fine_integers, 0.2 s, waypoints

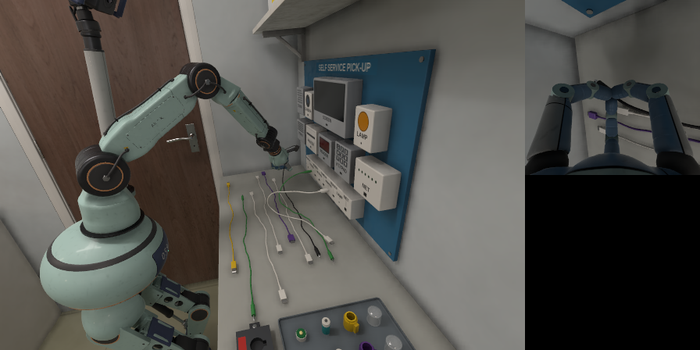R 575 380 71, 39 47 -79, -51 -60 -61, 3, tips 0 -10 130, 7 2 132, -10 4 132. Base. Camera 319 -678 539, 12 90 -42, 98 -17 -9
57536,37963,7091,-23531,8569,-2926,263,0,-956,13035,740,155,13241,-1008,393,13186,0,0,0

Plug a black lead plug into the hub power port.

58001,37108,7490,-23040,10205,-3632,0,0,-886,12996,-38,-33,12740,-380,234,12770,-9,1,1
